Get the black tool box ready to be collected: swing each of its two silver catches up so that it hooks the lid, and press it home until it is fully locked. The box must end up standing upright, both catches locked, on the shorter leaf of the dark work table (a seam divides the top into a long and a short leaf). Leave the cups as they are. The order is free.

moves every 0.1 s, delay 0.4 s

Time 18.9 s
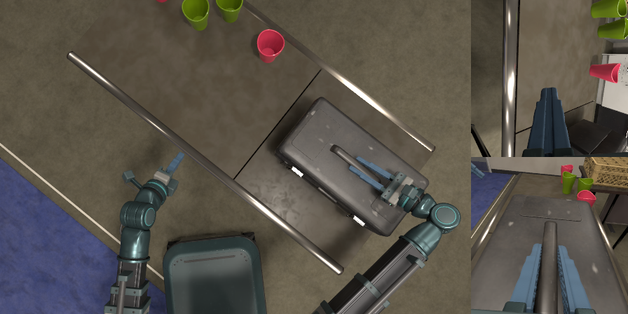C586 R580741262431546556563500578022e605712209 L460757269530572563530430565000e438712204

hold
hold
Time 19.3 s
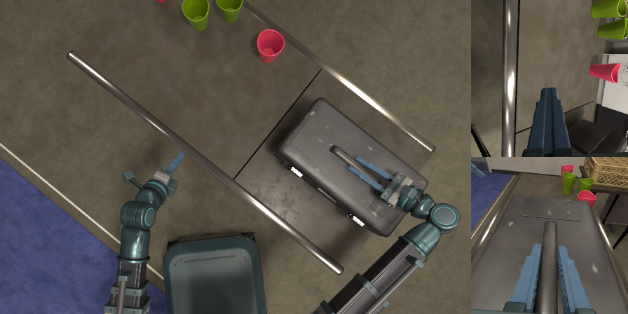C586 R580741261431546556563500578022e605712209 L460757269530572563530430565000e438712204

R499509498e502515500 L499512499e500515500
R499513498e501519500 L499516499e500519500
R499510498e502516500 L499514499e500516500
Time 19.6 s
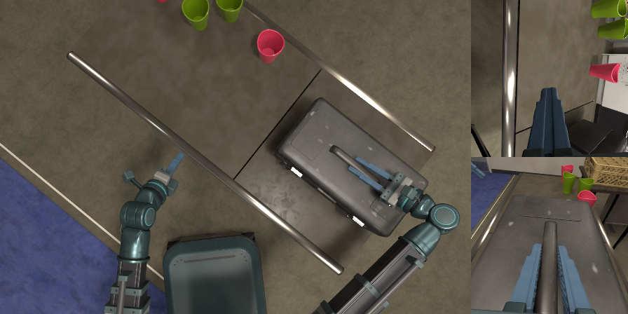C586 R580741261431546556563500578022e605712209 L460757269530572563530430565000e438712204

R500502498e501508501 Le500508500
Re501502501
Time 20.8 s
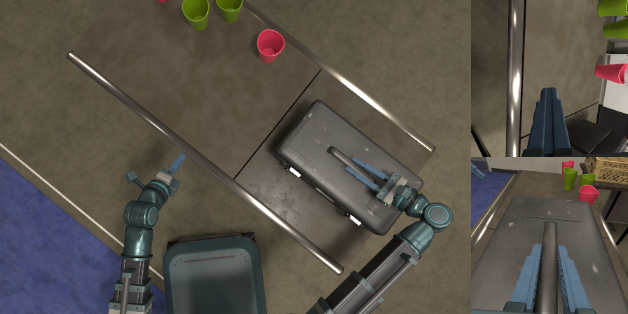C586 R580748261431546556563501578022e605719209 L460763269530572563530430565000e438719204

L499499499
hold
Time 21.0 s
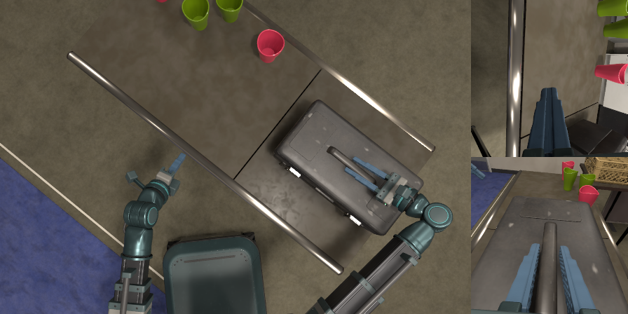C586 R579748261431546556563501578034e605719209 L460763269530572563530430565000e438719204

hold
R499497499 L499497499
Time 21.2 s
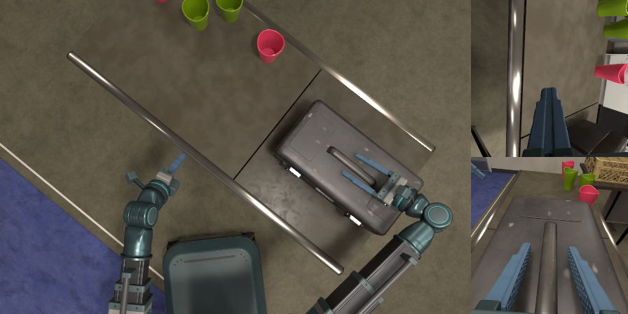C586 R580748261431546556563501578052e605719209 L460763269530572563530430565000e438719204

R499491499e500493500 L499490499e500493499
R499482499e500484499 L499482499e500484499
R499474499e501479499 L500474499e499479498
R500470499e501477499 L500470499e499477497
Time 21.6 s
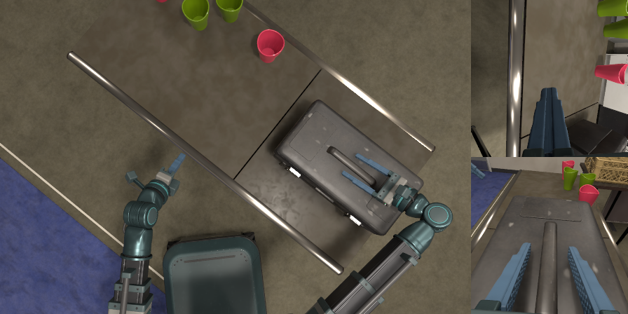C586 R579748261431546556563501578052e605719209 L460763269530572563530430565000e438719204

R500469499e502477499 L499469499500500500500e499477497
R499472499e500478499 L499472499e499478499
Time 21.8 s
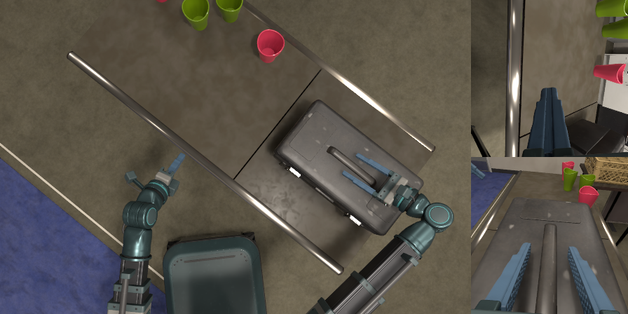C586 R579746261431546556563501578052e605718209 L460761269531571563530430565000e438718204

R499479499e499478500 L499478499e501478502
R499487499499500498500e499485501 L500487500e501485503
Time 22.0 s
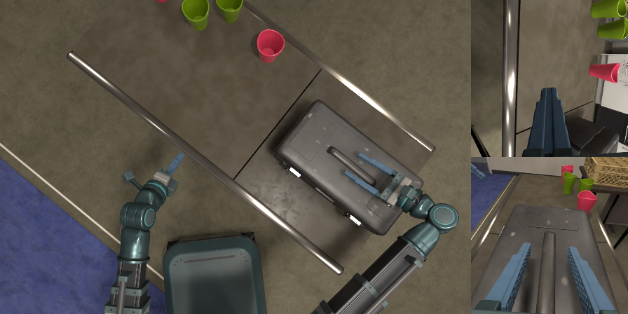C586 R579740261430545556563501578052e605713209 L460756269531571563530430564000e438713204

hold
L499500499
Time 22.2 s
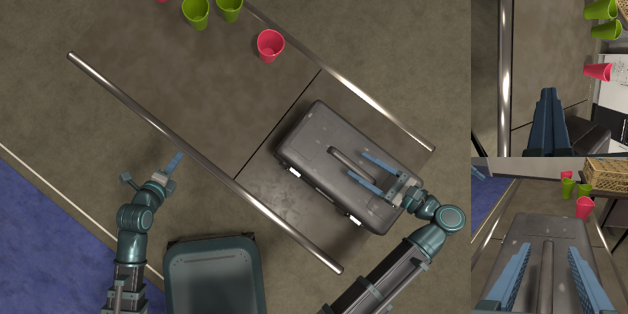C586 R580734261430544556563501578052e605708209 L460750268531570564529429564000e438708203

hold
hold
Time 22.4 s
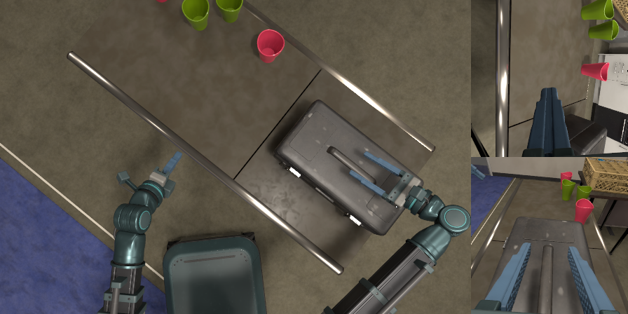C586 R579731261431546556563501578052e605703209 L460746269531571563530430565000e438703203

hold
hold
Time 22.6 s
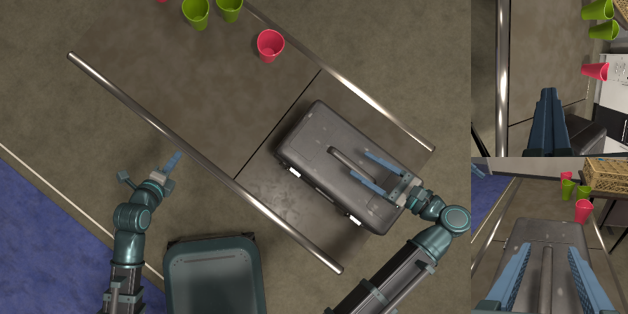C586 R579730261431546556563500578052e605701209 L460746269531571563530430565000e438701204

hold
hold
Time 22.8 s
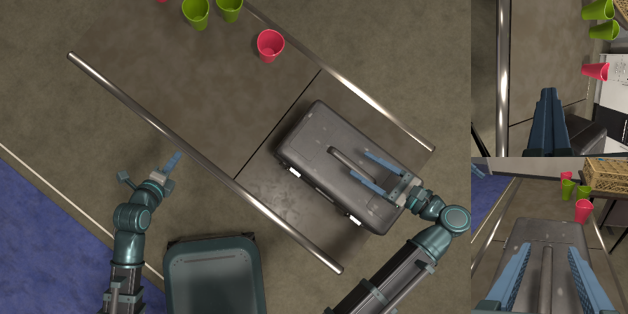C586 R579730261431546556563500578052e605701209 L460746269531571563530430565000e438701204

hold
hold
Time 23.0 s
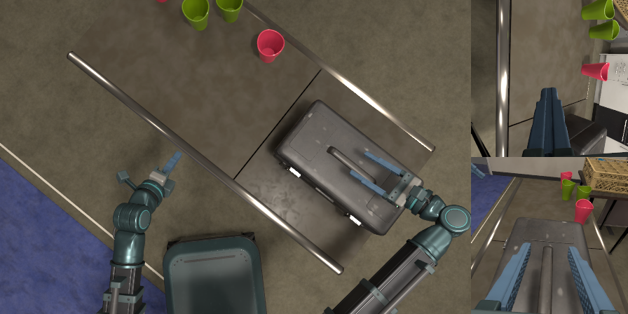C586 R579730261431546556563500578052e605701209 L460746269531571563530430565000e438701204

hold
hold
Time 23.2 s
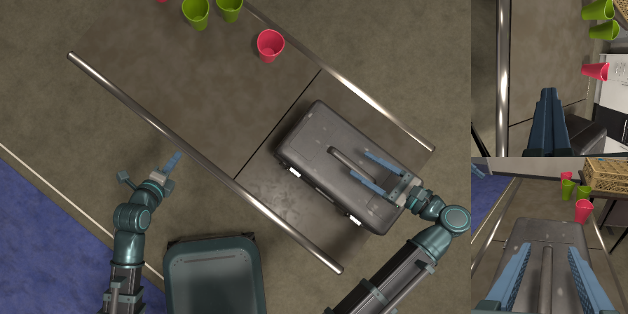C586 R579730261431546556563500578052e605701209 L460746269531571563530430565000e438701204

hold
hold
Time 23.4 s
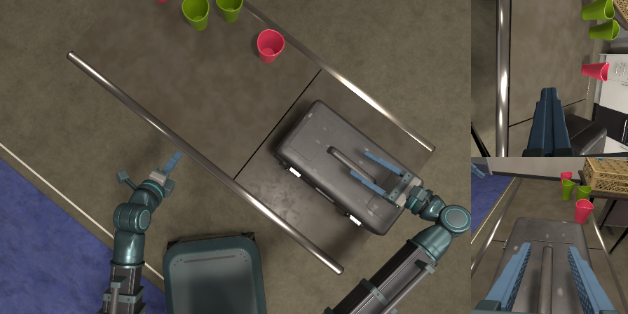C586 R579730261431546556563500578052e605701209 L460746269531571563530430565000e438701204

done
